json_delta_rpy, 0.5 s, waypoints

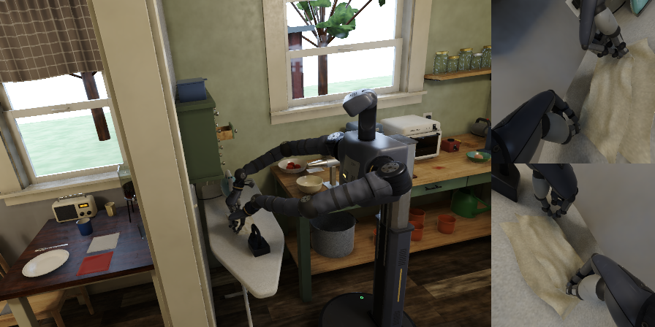R 595 -386 900, -18 -10 -98, 85 49 -20, 0, tips 14 40 126, 17 51 125, 7 43 71, -10 40 63, -21 40 57. L 636 -204 907, 22 6 -97, -80 59 -14, 0, tips 15 -40 123, 16 -54 125, 6 -44 68, -10 -42 60, -22 -40 54. Camera 763 1162 1794, -14 -92 -36, -98 19 -10

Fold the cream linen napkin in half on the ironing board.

{"right": {"position": {"x": -15.7, "y": -16.5, "z": 12.6}, "rotation": {"roll": 6.4, "pitch": -9.4, "yaw": 5.6}, "thumb": {"thumb_x": 1.9, "thumb_y": 17.9, "thumb_z": -5.0}, "index": {"index_x": 1.9, "index_y": -14.0, "index_z": -5.0}, "middle": {"middle_x": 0.0, "middle_y": 0.3, "middle_z": -5.0}, "ring": {"ring_x": 0.1, "ring_y": 1.0, "ring_z": -5.2}, "little": {"little_x": 0.0, "little_y": 0.4, "little_z": -4.1}}, "left": {"thumb": {"thumb_x": 0.1, "thumb_y": -1.5, "thumb_z": -0.4}, "index": {"index_x": 0.2, "index_y": 1.7, "index_z": -0.5}, "middle": {"middle_x": -0.1, "middle_y": 0.0, "middle_z": 0.1}, "ring": {"ring_x": 0.0, "ring_y": -0.1, "ring_z": 0.0}, "little": {"little_x": 0.6, "little_y": -0.3, "little_z": -0.3}}}
